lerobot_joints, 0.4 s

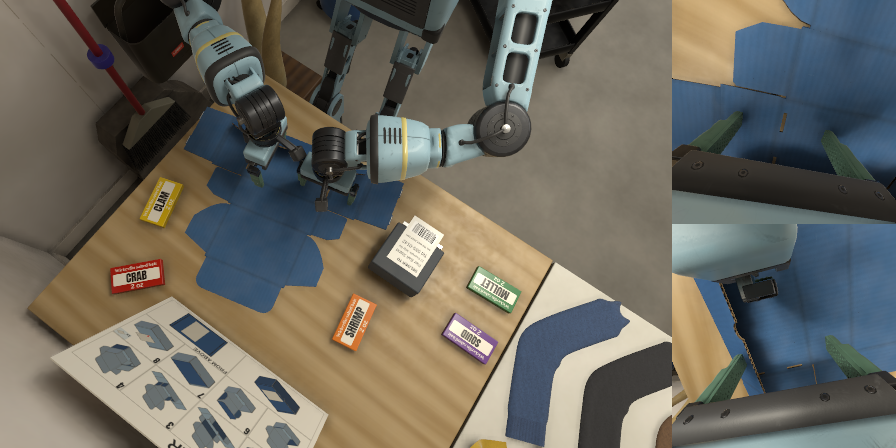R joints 75 12 -73 81 58 -93 -33, 489 -31 857, 3 0 -100, 99 11 3, 110. L joints 77 25 -84 87 64 -83 68, 474 111 815, 0 0 -100, 10 -100 0, 110. Torso joints 481. Base. Camera 801 265 1766, -27 -10 -96, -48 88 4
{"right_j1.pos": 75.4, "right_j2.pos": 12.2, "right_j3.pos": -73.3, "right_j4.pos": 80.9, "right_j5.pos": 57.6, "right_j6.pos": -92.9, "right_j7.pos": -33.0, "right_grip.pos": 100, "left_j1.pos": 77.5, "left_j2.pos": 25.2, "left_j3.pos": -83.9, "left_j4.pos": 87.3, "left_j5.pos": 64.5, "left_j6.pos": -82.6, "left_j7.pos": 68.1, "left_grip.pos": 100, "t1.pos": 480.8, "forward.pos": 0.0, "left.pos": 0.0, "turn_left.pos": 0.0}

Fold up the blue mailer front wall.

{"right_j1.pos": 75.2, "right_j2.pos": 11.4, "right_j3.pos": -73.7, "right_j4.pos": 78.1, "right_j5.pos": 56.7, "right_j6.pos": -91.0, "right_j7.pos": -34.5, "right_grip.pos": 100, "left_j1.pos": 77.0, "left_j2.pos": 24.8, "left_j3.pos": -84.1, "left_j4.pos": 86.3, "left_j5.pos": 64.2, "left_j6.pos": -81.9, "left_j7.pos": 68.1, "left_grip.pos": 100, "t1.pos": 480.0, "forward.pos": 0.0, "left.pos": 0.2, "turn_left.pos": 0.0}
